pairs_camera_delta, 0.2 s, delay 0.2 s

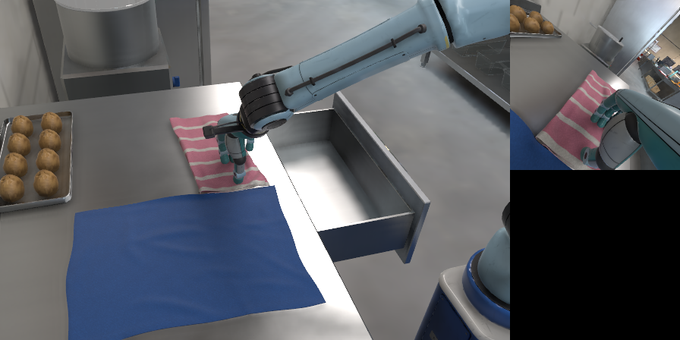R -47 -8 1030, -3 77 64, -34 -61 72, 50, tips 18 22 148, 25 90 149, 5 89 149, -15 90 145, -33 93 130. Camera 1509, 3 -78 -63

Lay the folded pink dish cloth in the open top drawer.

position x=+0 y=+1 z=+1 grip=-9 thumb thumb_x=+0 thumb_y=+4 thumb_z=+0 index index_x=+0 index_y=-3 index_z=+0 middle middle_x=+0 middle_y=-5 middle_z=+0 ring ring_x=+0 ring_y=-4 ring_z=+0 little little_x=+0 little_y=-4 little_z=+0
